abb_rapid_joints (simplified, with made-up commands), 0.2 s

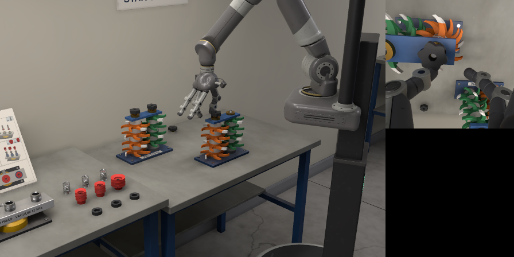R joints -27 24 -23 120 3 45 -82, 514 58 227, 0 0 -100, 42 91 0, 46, tips 0 -34 175, 30 125 157, 0 36 178, -30 125 157. Torso joints 864. Base. Camera -155 1955 903, 34 -87 -35, -93 -36 1
MoveAbsJ [-27.0,24.2,-22.7,119.9,3.4,44.5,-82.4], v10, fine, tool0;
g_MoveTo 46.4;
Set_thumb [0.0,-33.5,175.2];
Set_index [30.3,124.6,157.1];
Set_middle [0.0,36.2,177.7];
Set_ring [-30.3,124.7,156.6];
Set_torso [864.3];
Set_base [0.0,0.0,0.0];

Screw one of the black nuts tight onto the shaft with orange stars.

MoveAbsJ [-27.4,22.1,-22.7,123.4,3.1,42.7,-82.1], v150, fine, tool0;
g_MoveTo 53.5;
Set_thumb [0.0,-39.9,176.1];
Set_index [30.3,125.1,156.9];
Set_middle [0.0,35.6,177.6];
